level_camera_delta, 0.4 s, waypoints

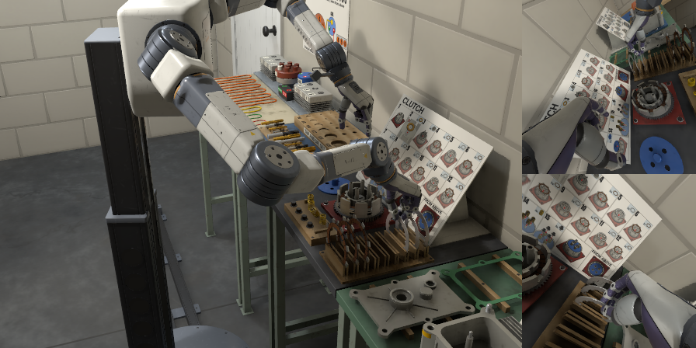R 324 769 1234, 0 100 -1, 95 0 32, 0, tips 15 41 125, 24 54 126, 6 54 125, -10 41 65, -21 39 58. L 263 684 1581, 0 100 0, -76 0 66, 50, tips 15 -2 125, 15 -92 126, 7 -43 74, -10 -41 66, -22 -39 59. Base. Camera 1746, -1 46 89, 100 2 0

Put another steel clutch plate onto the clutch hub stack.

R500478501t502515494i498492497m499492496r499500496l501501496 L500500500500500500501t499501500i500499500m500500499r500500500l500500500
